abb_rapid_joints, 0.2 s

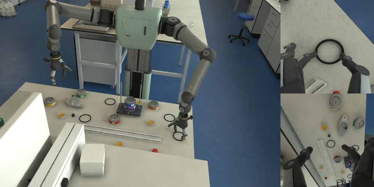R joints 124 63 -132 103 -77 13 -44, 481 -426 310, -2 0 -100, -98 18 2, 80, tips 0 -50 145, 23 103 129, 0 48 146, -23 103 129. L joints 78 48 -124 79 -47 0 -21, 493 390 20, -2 0 -100, 81 59 -2, 61, tips 0 44 145, 23 -87 140, 0 -35 146, -23 -90 139. Torso joints 881. Base. Camera 1697 246 1162, -81 -9 -58, -16 98 7
T_ROB_R: MoveAbsJ [124.3,63.4,-131.7,103.2,-77.5,12.7,-44.2], vmax, fine, tool0;
T_ROB_R: g_MoveTo 80.2;
T_ROB_R: Set_thumb [0.0,-50.0,145.0];
T_ROB_R: Set_index [23.0,102.6,129.2];
T_ROB_R: Set_middle [0.0,47.9,146.5];
T_ROB_R: Set_ring [-23.0,102.8,129.0];
T_ROB_L: MoveAbsJ [77.8,48.4,-124.1,79.4,-46.9,0.0,-20.9], vmax, fine, tool0;
T_ROB_L: g_MoveTo 61.2;
T_ROB_L: Set_thumb [0.0,43.7,145.0];
T_ROB_L: Set_index [23.0,-87.0,140.4];
T_ROB_L: Set_middle [0.0,-35.2,146.2];
T_ROB_L: Set_ring [-23.0,-90.4,138.9];
Set_torso [881.1];
Set_base [0.0,0.0,0.0];

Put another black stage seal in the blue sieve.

T_ROB_R: g_MoveTo 80.1;
T_ROB_R: Set_thumb [0.0,-50.0,145.1];
T_ROB_R: Set_index [23.0,101.8,129.9];
T_ROB_R: Set_middle [0.0,47.6,146.5];
T_ROB_R: Set_ring [-23.0,102.5,128.7];
T_ROB_L: MoveAbsJ [77.8,48.4,-124.1,79.2,-46.9,0.1,-20.9], vmax, fine, tool0;
T_ROB_L: g_MoveTo 46.2;
T_ROB_L: Set_thumb [0.0,36.4,144.5];
T_ROB_L: Set_index [23.0,-80.6,143.9];
T_ROB_L: Set_middle [0.0,-20.4,143.3];
T_ROB_L: Set_ring [-23.0,-86.4,141.6];
Set_base [0.1,-0.1,0.0];
